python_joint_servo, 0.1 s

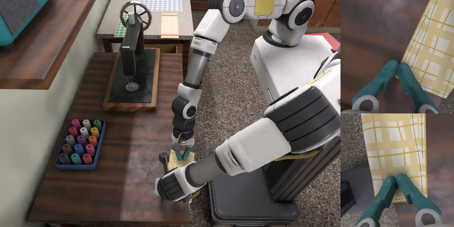R joints -21 72 23 81 -10 19 -54, 418 164 15, 0 35 -94, 100 0 0, 0. L joints 46 71 27 90 -5 24 -123, 482 286 16, 19 -34 -92, -98 -1 -20, 0. Torso joints 689. Camera 468 605 727, -1 -67 -74, -100 -1 2
right.servo_j([-0.362, 1.265, 0.396, 1.412, -0.182, 0.332, -0.950])
right.gripper.move(0.000)
left.servo_j([0.803, 1.235, 0.463, 1.574, -0.082, 0.415, -2.151])
left.gripper.move(0.000)
torso.move(0.689)

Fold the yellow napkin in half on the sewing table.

right.servo_j([-0.362, 1.266, 0.396, 1.411, -0.182, 0.333, -0.949])
left.servo_j([0.819, 1.231, 0.464, 1.596, -0.086, 0.404, -2.159])
